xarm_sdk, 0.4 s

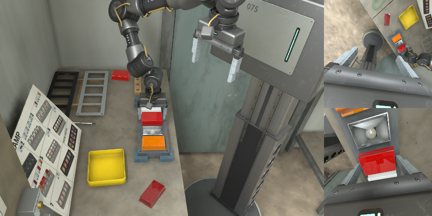R 206 -367 64, 0 0 -100, 76 -65 0, 99. L 314 -40 541, 0 0 -100, 0 -100 0, 110. Base. Camera 890 315 967, -55 -51 -66, -71 70 6
right.set_servo_cartesian([205.6, -367.4, 63.6, -180.0, -0.2, 49.4])
right.set_gripper_position(762)
left.set_servo_cartesian([314.2, -39.6, 541.2, -179.9, 0.0, 0.0])
left.set_gripper_position(850)
base.move(0.0, 0.0, 0.0)

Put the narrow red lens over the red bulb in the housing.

right.set_servo_cartesian([210.9, -362.9, 85.5, -180.0, -0.2, 50.5])
base.move(0.0, -0.1, 0.0)
